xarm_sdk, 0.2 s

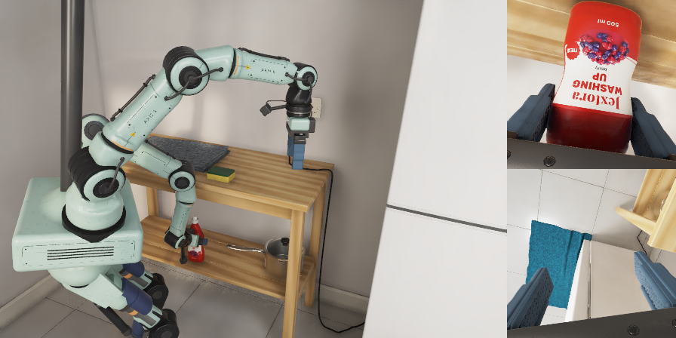R 453 -212 991, 0 0 -100, 34 94 0, 94. L 304 363 405, 54 64 -54, -77 64 0, 81. Camera -43 -1098 1372, 36 85 -38, 93 -38 3
right.set_servo_cartesian([452.8, -212.1, 991.1, 179.8, -0.1, 160.1])
right.set_gripper_position(850)
left.set_servo_cartesian([303.6, 363.2, 404.6, -179.7, 57.1, -129.5])
left.set_gripper_position(732)

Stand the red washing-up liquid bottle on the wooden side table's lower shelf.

right.set_servo_cartesian([452.5, -212.3, 991.2, 179.8, -0.1, 160.1])
left.set_servo_cartesian([303.6, 362.9, 404.6, -179.7, 57.2, -129.6])
left.set_gripper_position(641)
